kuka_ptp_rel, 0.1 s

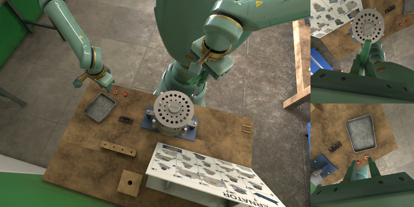R joints 100 69 -122 120 -125 76 -129, 367 -334 891, -1 0 -100, -33 -94 0, 33. L joints 140 14 -119 120 143 -70 65, 339 40 1099, 0 0 -100, -62 -78 0, 14. Torso joints 357. Base. Camera 675 -20 1574, -40 -11 -91, -28 96 0

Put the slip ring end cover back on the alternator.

R: PTP_REL {A1 -0.24, A2 -0.25, A3 -0.03, A4 -0.19, A5 -0.02, A6 -0.20, A7 0.19}
L: PTP_REL {A1 -0.12, A2 0.13, A3 -0.22, A4 0.15, A5 -0.42, A6 0.41, A7 11.32}
L: GRIP(0.0)
SET_torso({t1 1.4})
